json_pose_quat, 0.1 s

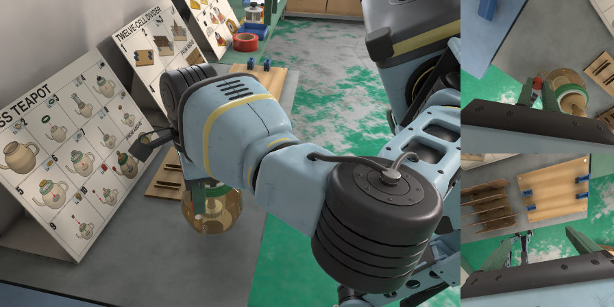R 434 -342 1073, 0 0 -100, 0 -100 0, 110. L 452 352 950, 0 0 -100, 44 -90 0, 19. Base. Camera 283 830 1409, 19 -79 -58, -97 -23 0
{"right": {"position": [0.434, -0.342, 1.073], "rotation": [0.000, 1.000, 0.000, 0.000], "gripper": 0.110}, "left": {"position": [0.452, 0.352, 0.950], "rotation": [0.000, 0.974, 0.228, 0.000], "gripper": 0.019}, "base": [0.000, 0.000, 0.000]}

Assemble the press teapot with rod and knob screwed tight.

{"left": {"position": [0.452, 0.351, 0.947], "gripper": 0.010}}
